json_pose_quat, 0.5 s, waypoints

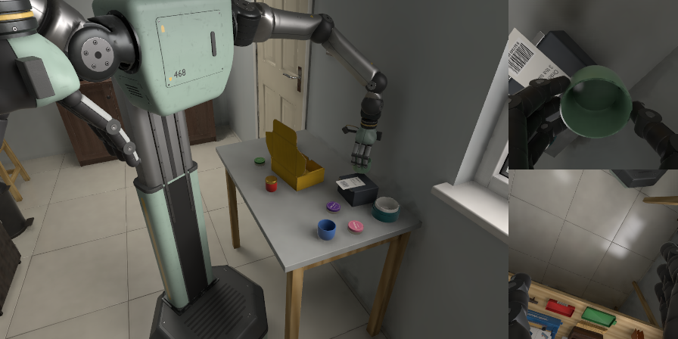R 412 -438 606, 0 0 -100, 0 100 0, 126, tips 0 -75 145, 23 74 147, 0 74 147, -23 74 147. L 394 584 144, 0 0 -100, -13 99 0, 66, tips 0 45 145, 23 -31 147, 0 -39 147, -23 -31 147. Base. Camera 770 -519 788, -56 64 -53, 77 64 -3
{"right": {"position": [0.412, -0.438, 0.606], "rotation": [0.001, 0.000, -1.000, 0.000], "gripper": 0.126, "thumb": [0.000, -0.075, 0.145], "index": [0.023, 0.074, 0.147], "middle": [0.000, 0.074, 0.147], "ring": [-0.023, 0.074, 0.147]}, "left": {"position": [0.394, 0.584, 0.144], "rotation": [0.000, -0.063, 0.998, -0.002], "gripper": 0.066, "thumb": [0.000, 0.045, 0.145], "index": [0.023, -0.031, 0.147], "middle": [0.000, -0.039, 0.147], "ring": [-0.023, -0.031, 0.147]}, "base": [0.000, 0.000, 0.000]}

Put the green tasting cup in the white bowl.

{"right": {"position": [0.411, -0.439, 0.606], "rotation": [0.000, 0.000, -1.000, 0.000]}, "left": {"position": [0.545, 0.483, 0.127], "rotation": [0.001, 0.011, 1.000, 0.000], "gripper": 0.051, "thumb": [0.000, 0.024, 0.142], "index": [0.023, -0.020, 0.144], "middle": [0.000, -0.028, 0.146], "ring": [-0.023, -0.020, 0.145]}}
